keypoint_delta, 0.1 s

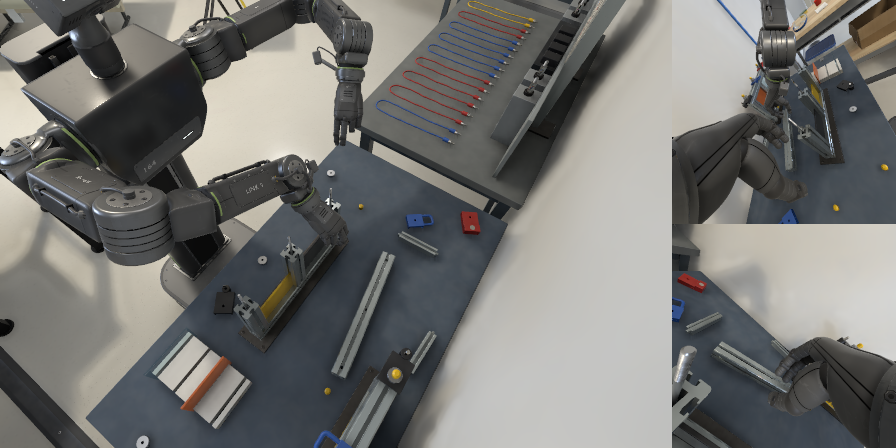R 11 735 404, 6 100 -3, 83 -7 -55, 20, tips 13 23 104, 20 56 105, 5 55 105, -8 34 56, -18 33 50. L 28 620 628, 1 100 0, 7 0 100, 54, tips 13 -6 105, 20 -73 105, 6 -73 105, -9 -34 55, -18 -33 50. Base. Camera 965, 2 86 51, 100 -2 0

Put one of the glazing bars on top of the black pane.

R502501500503500498496501503t500500500i500500500r499500500l500500499 L502501500500500505499500496t500500500i500501500m500500500l500500500 B522523499
